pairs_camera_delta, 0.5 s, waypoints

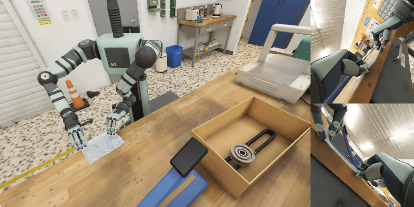R -313 182 619, 51 83 -23, 27 -41 -87, 0, tips 12 29 106, 19 43 106, 3 41 106, -10 39 103. L -214 134 669, -20 98 -8, 28 13 95, 0, tips 14 -31 106, 18 -43 106, 3 -42 106, -10 -38 102. Camera 522, -5 -78 -62

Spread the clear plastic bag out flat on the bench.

R: position x=+0 y=-2 z=-1 rotation rx=+0.0 ry=+0.0 rz=+0.0 grip=+1 thumb thumb_x=+2 thumb_y=+21 thumb_z=-7 index index_x=-2 index_y=-12 index_z=-5 middle middle_x=+1 middle_y=-7 middle_z=-3 ring ring_x=+0 ring_y=+0 ring_z=+0 | L: position x=-2 y=+0 z=+0 thumb thumb_x=+0 thumb_y=-15 thumb_z=-5 index index_x=-1 index_y=+9 index_z=-4 middle middle_x=+0 middle_y=+3 middle_z=-2 ring ring_x=+0 ring_y=+0 ring_z=+0
